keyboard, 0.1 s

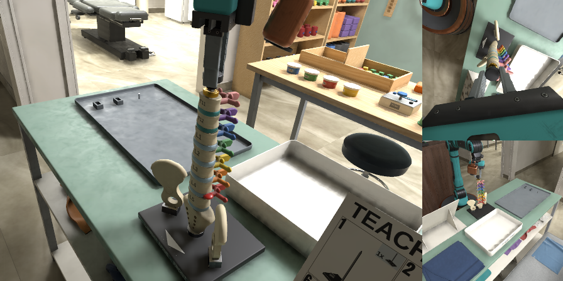R 20 155 448, 1 100 0, 24 0 97, 30. Camera 1268, 5 52 85, 99 -10 0

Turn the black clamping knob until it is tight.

> e12 x6
